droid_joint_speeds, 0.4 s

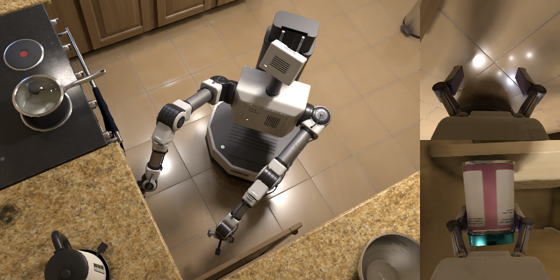R joints 125 20 82 -126 -37 135, 751 -538 533, 64 -62 -46, 70 72 0, 74. L joints 82 -24 24 -4 -58 25, 664 -22 235, 0 0 -100, 0 -100 0, 96. Torso joints 162. Camera 1111 -108 2317, -42 -6 -91, -29 95 8

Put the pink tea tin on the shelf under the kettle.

[-0.34, 0.06, -0.67, 0.26, 0.35, -0.39, 0.42, 0.00, 0.00, 0.01, 0.00, 0.00, 0.00, 0.00, 0.000]
